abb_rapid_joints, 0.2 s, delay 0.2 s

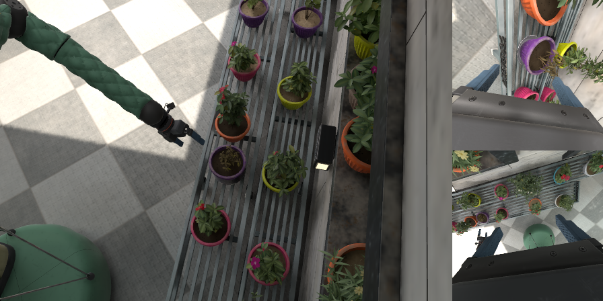R joints 82 20 -62 92 82 -116 68, 795 12 997, 0 0 -100, 0 -100 0, 110. L joints -33 62 -7 99 36 -20 -67, 482 644 344, 60 -4 -80, 80 -7 60, 110. Torso joints 504. Camera 799 73 1602, -13 41 -90, 98 22 -4
T_ROB_R: MoveAbsJ [81.9,20.2,-61.5,92.2,82.3,-115.5,68.3], vmax, fine, tool0;
T_ROB_R: g_MoveTo 110.0;
T_ROB_L: MoveAbsJ [-33.0,61.7,-7.2,98.9,35.9,-19.9,-66.8], vmax, fine, tool0;
T_ROB_L: g_MoveTo 110.0;
Set_torso [504.5];

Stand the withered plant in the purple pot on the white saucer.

T_ROB_L: MoveAbsJ [-36.2,63.0,-4.9,100.7,35.7,-19.5,-65.8], vmax, fine, tool0;
